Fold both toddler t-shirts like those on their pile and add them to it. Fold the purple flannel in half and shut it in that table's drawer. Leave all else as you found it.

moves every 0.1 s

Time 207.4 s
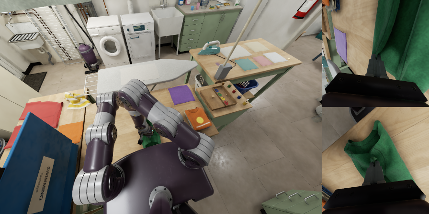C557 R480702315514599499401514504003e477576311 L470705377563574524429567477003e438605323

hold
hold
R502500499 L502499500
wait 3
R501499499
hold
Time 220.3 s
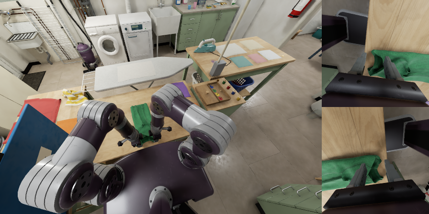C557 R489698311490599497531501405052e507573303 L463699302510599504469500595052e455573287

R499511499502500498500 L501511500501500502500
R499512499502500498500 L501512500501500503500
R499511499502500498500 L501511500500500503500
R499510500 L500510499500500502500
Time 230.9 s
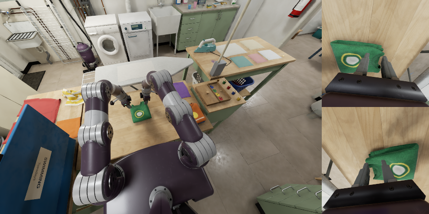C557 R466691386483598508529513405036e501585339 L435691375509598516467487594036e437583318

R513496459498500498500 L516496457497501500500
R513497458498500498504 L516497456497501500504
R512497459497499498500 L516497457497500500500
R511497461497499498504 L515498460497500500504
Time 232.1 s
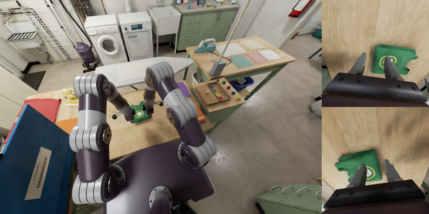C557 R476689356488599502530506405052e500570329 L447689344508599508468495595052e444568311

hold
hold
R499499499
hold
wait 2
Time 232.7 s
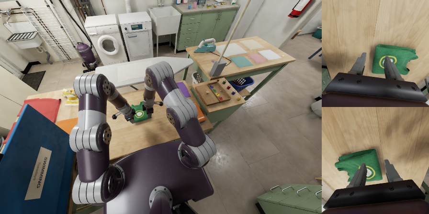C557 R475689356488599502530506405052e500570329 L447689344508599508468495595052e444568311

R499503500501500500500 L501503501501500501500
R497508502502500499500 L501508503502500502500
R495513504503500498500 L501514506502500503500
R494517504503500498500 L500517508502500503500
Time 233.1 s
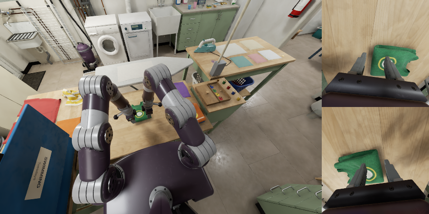C557 R474693358490599505530508405052e498573330 L447694346505599510469492595052e445571313

R495518503503500499500 L500518507502500503500
R497517502503500499500 L501517505502500503500
R499514501503500499500 L501514502
R499512500 L501512500501500501500
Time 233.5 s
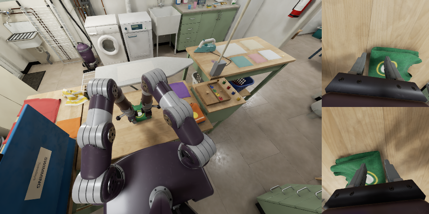C557 R472701359492599508530511405052e494579331 L447701348502599512469489594052e447578317

R500512499502500500500 L500512499501500501500
R500512499 L500512499
R500511499 L500511499501500501500
R500510499501500500500 L500510499
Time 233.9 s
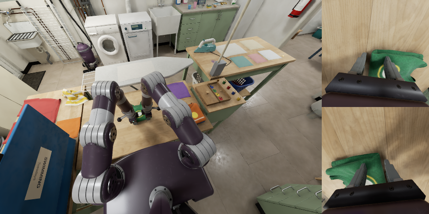C557 R472706359492599510530512405052e493583332 L447706348500599513469488594052e447582318

R501510498 L501509499501499501500
R501508499502500500500 L501507499
R500505499 L500505499501500501500
R500503499 L500503499
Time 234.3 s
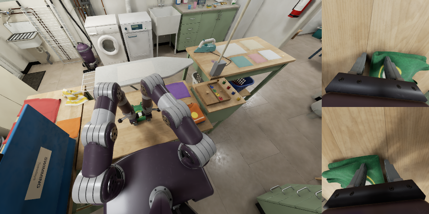C557 R472709359492599512531514406052e492586333 L447709348500599514469487594052e447585320

L500501499501500501500
hold
hold
hold
R500500500500500500494 L500500500500500500494
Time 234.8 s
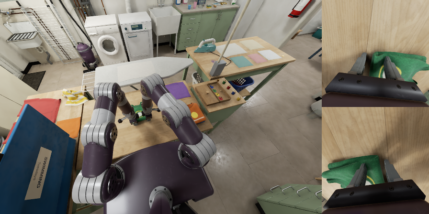C557 R472709359492599512531514406052e492587333 L447709348500599514469486594052e447585320

R500500500500500500487 L500500500500500500487
R500500500 L500500501
R500500500500500500493 L500500500500500500494
hold
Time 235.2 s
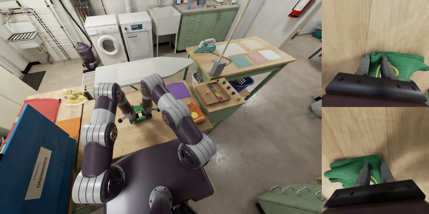C557 R472709359491599512531514406032e492587333 L447709349500599515469486594033e447586320

R500501500499500499494 L501500500500500500493
R500501501 L500500501
R500501501500500500493 L500500501499500500493
hold
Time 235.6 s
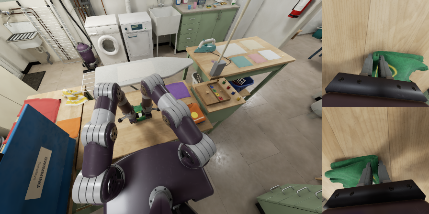C557 R472709360492599512531514406020e492587333 L446709349500599514469486594020e447586320

R500501501500500500492 L500501500500500500493
L500501501
R500502501499500500494 L500501501500500500495
R500502501 L500501501
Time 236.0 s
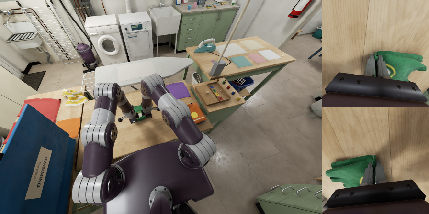C557 R471709361492599512531514406009e492587334 L446709350500599515469486594010e447586320

R500503501500500500495 L499502501500500500495
R500502501500500500495 L499502501500500500495
R499502501 L499503501
hold
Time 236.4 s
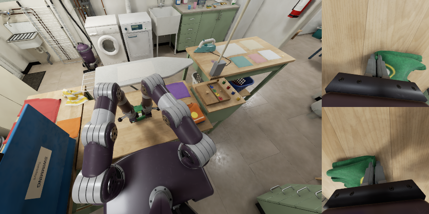C557 R471709362491599512530514406007e492587334 L446709351500599515469486594007e447586321

hold
hold
hold
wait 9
R501499500501500500500 L499498500
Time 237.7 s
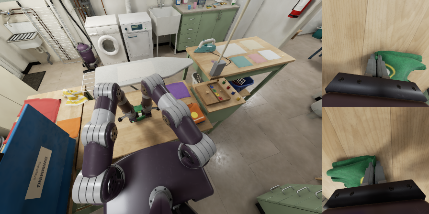C557 R471709362491599512530514406007e492587334 L446709351500599515469486594007e447586321

R501494500 L499494500501500500500
R500487501501500501500 L499487500502500500500
R500480502501500501500 L499481500502500500500
R500476502502500501500 L499477501502500500500
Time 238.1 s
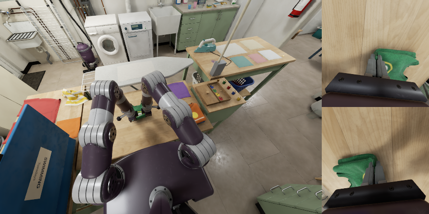C557 R471703362490599513530516406007e493583332 L446703351500599517469484594007e447581318

R500476503502500501500 L499477501502500499500
R499476504502501502500 L498477503502500499500
R499476505502501502500 L498477504503500500500
R499477506503500502500 L498477505504500500500
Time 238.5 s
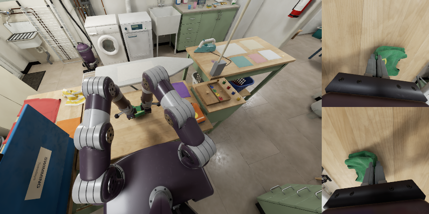C557 R471693364488598516529519406007e496575330 L445693353500598521468480593007e446573314

R499476507503500502500 L498476507504500500500
R498476507503500502500 L497476508503499500500
R498475508503500502500 L497475509503499500500
R497474509503501502500 L496474510504500500500
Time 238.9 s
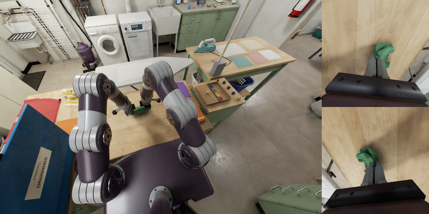C557 R470683367485597520529524407007e499568327 L444683356500597525468476592007e446566310

R498475509503501502500 L496474509504500500500
R498476509503500501500 L497475509503500501500
R498475509503500501500 L497476510503500501500
R498474510503500502500 L496475511504500501500
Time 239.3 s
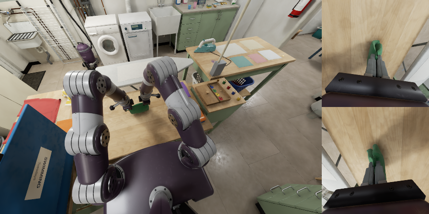C557 R468673372483595524528528408007e502562324 L442673361499595530468471590007e445560306

R498473511504500502500 L496473511504499500500
R497472512504501502500 L496471511504499500500
R497470512504501501500 L496470512504500501500
R496469512504501501500 L495470513503500501500
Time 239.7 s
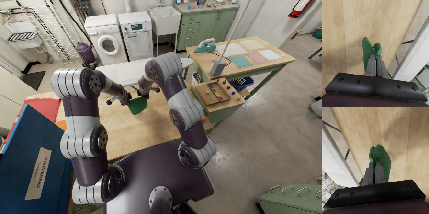C557 R467661377481594529526534410007e505556321 L441661366499594535468466588007e445555301

R496470513504500501500 L495470514503499501500
R497472512503500502500 L496471513504499501500
R497474511503500502500 L496473513504500501500
R497476510504501502500 L497476511504500501500
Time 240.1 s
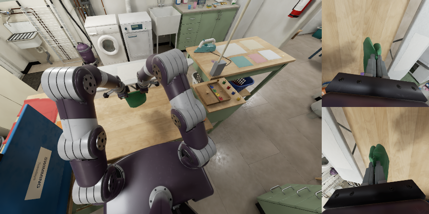C557 R465650382478592533525538411007e508552318 L439650372497592540468462587007e444551297

R498480509504501501500 L497480509504500501500
R499486506504501501500 L498486505504499501500
R499490504504500501500 L498490503504499501500
L499495501
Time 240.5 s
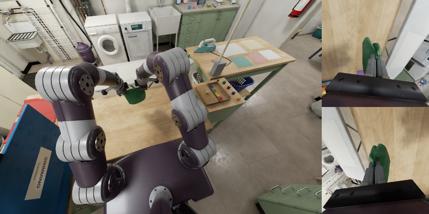C557 R464645384477590538524543413007e509551317 L438645375496590544467457584007e445549295

R500497500501500501500
hold
hold
R501499499
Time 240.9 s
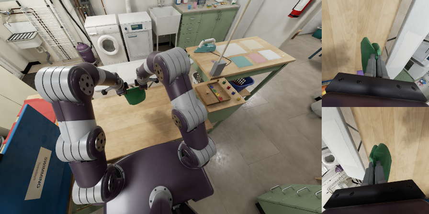C557 R464644385477590538524543413007e509550317 L438645375496590544467457584007e444549295

hold
hold
hold
hold
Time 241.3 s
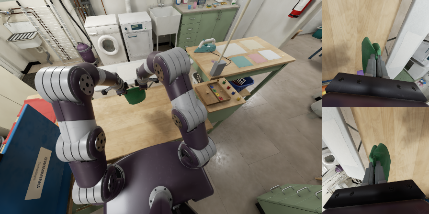C557 R464644384477590538524543413007e509550317 L438645375496590544467457584007e444549295

hold
hold
hold
hold
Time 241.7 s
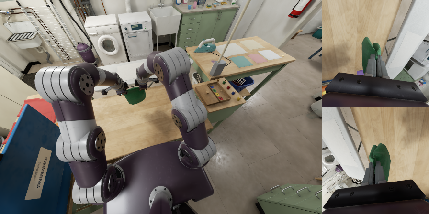C557 R464644384477590538524543413007e509550317 L438645375496590544467457584007e444549295

hold
hold
hold
hold
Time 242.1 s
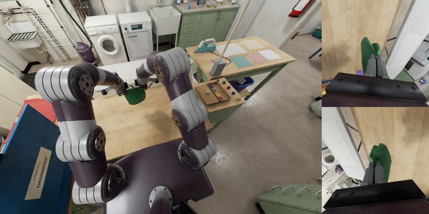C557 R464644384477590538524543413007e509550317 L438645375496590544467457584007e444549295

hold
hold
hold
hold
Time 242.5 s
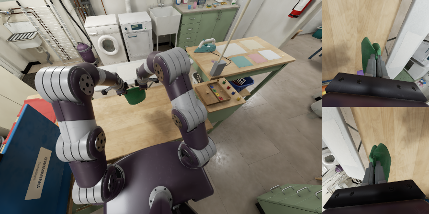C557 R464644384477590538524543413007e509550317 L438645375496590544467457584007e444549295

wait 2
B500499500
B498494500
B496486500
B494476500
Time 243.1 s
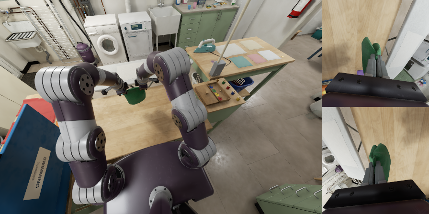C557 R465645384477590538524543413007e511550317 L438645374496590544467457584007e446549295

B492468500
B490459500
B488452500
B487445500
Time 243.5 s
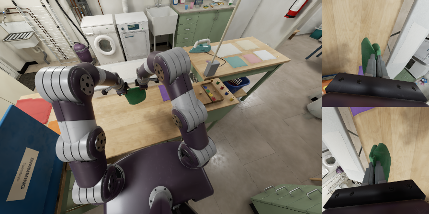C557 R465644384477590538524543413007e510550317 L438645375496590544467457584007e445549295

B485440500
B484435500
B483433500
B482430500
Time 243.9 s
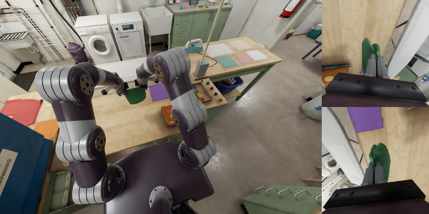C557 R465644384477590538524543413007e510550317 L438645375496590544467457584007e445549295

B483430499
B483429499
B483432500
B484436500
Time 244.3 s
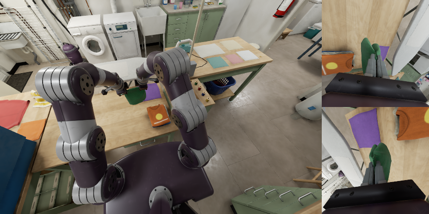C557 R464645384476590538524543413007e508550316 L437645374496590544467457584007e444549295

B485440500
B486445500
L499499499 B488452500
B490460500
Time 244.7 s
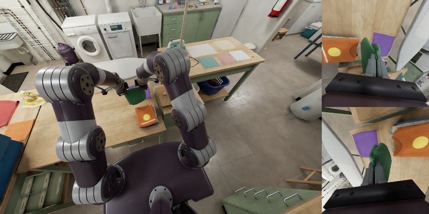C557 R464644385476589538524543413007e508550317 L437644375496590544468457584007e443549295

B492468500
B494477500
B497486500
hold
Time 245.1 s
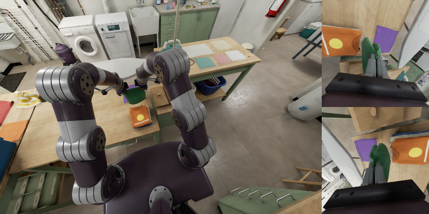C557 R464644384476589538524543413007e507551317 L437645375496590544467457584007e443549295

hold
hold
hold
hold
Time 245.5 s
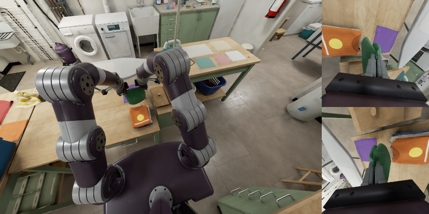C557 R464644384477590538524543413007e509550317 L438645375496590544467457584007e445549295

hold
hold
hold
L500499499
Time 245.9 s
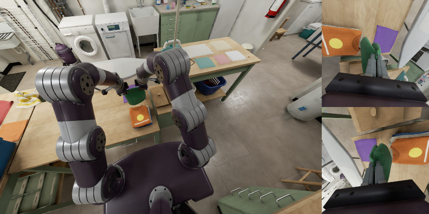C557 R464644384477590538524543413007e509550317 L438645375496590544467457584007e444549295

hold
hold
hold
hold
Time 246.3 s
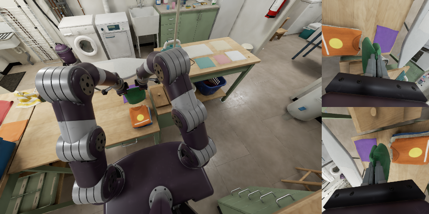C557 R464644384477590538524543413007e509550317 L438645375496590544467457584007e445549295

hold
hold
hold
hold
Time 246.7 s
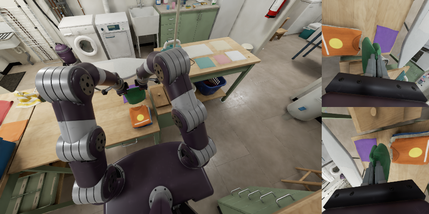C557 R464644384477590538524543413007e509550317 L438645375496590544467457584007e445549295

hold
hold
hold
hold
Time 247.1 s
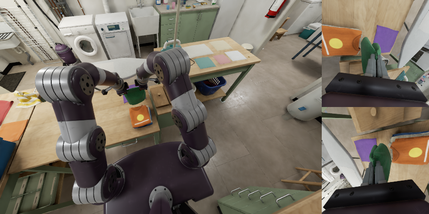C557 R464644384477590538524543413007e509550317 L438645375496590544467457584007e445549295

hold
hold
hold
hold
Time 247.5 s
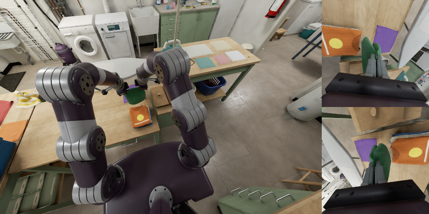C557 R464644384477590538524543413007e509550317 L438645375496590544467457584007e445549295

hold
hold
R500502499 L499502499
R499506498502500500500 L499506499502500501500
R498511498 L498511499
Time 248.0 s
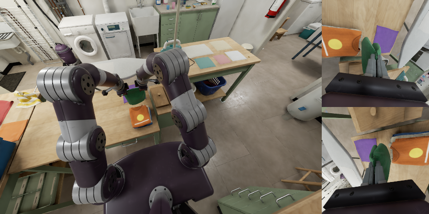C557 R464646384477589539524544414007e508551317 L437647375495589545468456584007e444550295

R498514498502501500500 L498514499502500501500
R498516499503501500500 L497516499502500501500
R499517498 L498516499
R500515498503501501500 L499514498502500501500
